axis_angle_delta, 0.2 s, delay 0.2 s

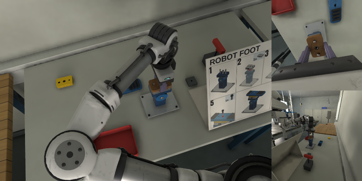R 631 -95 160, 0 0 -100, 95 -31 0, 47. Base. Camera 330 163 785, 45 -23 -86, -57 -82 -8

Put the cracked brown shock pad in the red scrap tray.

position: 0.0 0.0 1.4; rotation: -0.06 -0.77 -0.64 0.1; gripper: 3.7
base: 0.0 0.0 0.0
